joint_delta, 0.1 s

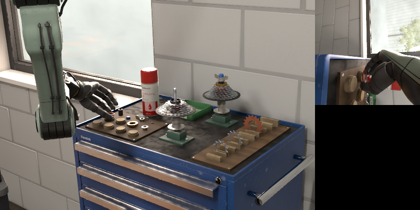R joints -73 17 81 -50 -60 7, 418 538 30, 67 -24 -71, 44 89 12, 37, tips 19 28 149, 27 86 150, 5 83 149, -16 80 145. Torso joints 820. Base. Camera -190 -1109 656, 42 85 -33, 89 -46 -5

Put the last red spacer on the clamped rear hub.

R500500518507487484485t501505499i500496500m500499500r500500500
